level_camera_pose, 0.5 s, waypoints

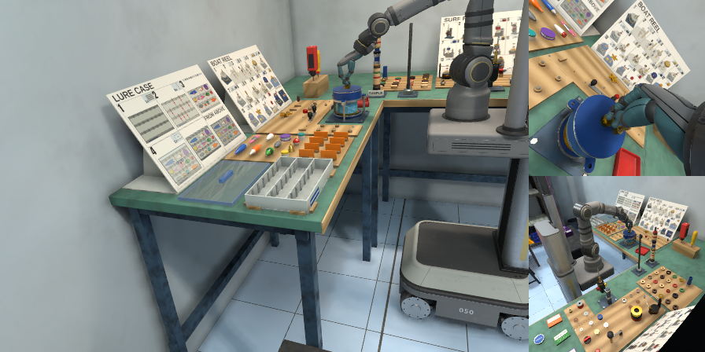R 268 291 1375, -1 100 0, -92 -1 40, 0, tips 13 49 99, 19 37 103, 4 33 100. Base. Camera 1223, -5 42 91, 99 11 0
R567573594499600500408499540000t500500500i500500500m500500500 B500500500

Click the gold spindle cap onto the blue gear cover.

R567572594499600500408499540001t504519487i497490494m499493495
